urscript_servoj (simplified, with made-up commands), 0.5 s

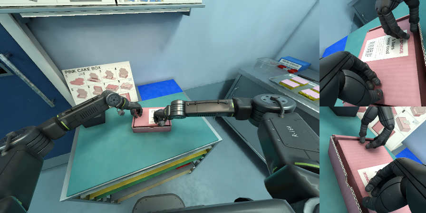R joints 81 38 -102 111 50 -46 57, 488 -28 945, -7 12 -99, 83 56 0, 8, tips 12 29 104, 18 49 105, 3 50 105, -10 50 102, -23 52 92. L joints 64 39 -74 89 85 -54 -13, 549 88 947, -10 -7 -99, -54 84 0, 7, tips 13 -30 104, 18 -49 105, 4 -50 105, -11 -50 102, -23 -52 92. Torso joints 781. Base. Head -5 46. Camera 135 -7 1452, 69 -6 -72, -9 -100 0
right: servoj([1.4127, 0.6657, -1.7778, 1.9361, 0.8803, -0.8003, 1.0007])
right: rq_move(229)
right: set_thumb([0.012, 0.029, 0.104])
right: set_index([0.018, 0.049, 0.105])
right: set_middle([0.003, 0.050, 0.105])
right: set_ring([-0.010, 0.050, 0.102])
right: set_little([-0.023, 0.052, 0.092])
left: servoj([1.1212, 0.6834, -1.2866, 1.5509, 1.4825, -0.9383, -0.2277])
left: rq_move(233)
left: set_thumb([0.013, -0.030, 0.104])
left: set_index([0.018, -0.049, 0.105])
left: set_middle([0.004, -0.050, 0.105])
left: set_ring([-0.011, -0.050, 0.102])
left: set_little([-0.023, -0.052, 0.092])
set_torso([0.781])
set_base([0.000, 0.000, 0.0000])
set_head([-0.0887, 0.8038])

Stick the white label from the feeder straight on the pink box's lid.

right: servoj([1.4522, 0.5720, -1.7733, 1.8540, 0.9777, -0.9827, 1.1484])
right: rq_move(228)
right: set_middle([0.003, 0.051, 0.105])
right: set_ring([-0.010, 0.050, 0.103])
left: servoj([1.1143, 0.6781, -1.2875, 1.5379, 1.4821, -0.9324, -0.2371])
left: rq_move(230)
left: set_thumb([0.012, -0.029, 0.105])
left: set_index([0.017, -0.050, 0.106])
left: set_ring([-0.011, -0.051, 0.102])
set_torso([0.780])
set_base([0.000, 0.000, -0.0004])
set_head([-0.0917, 0.8029])
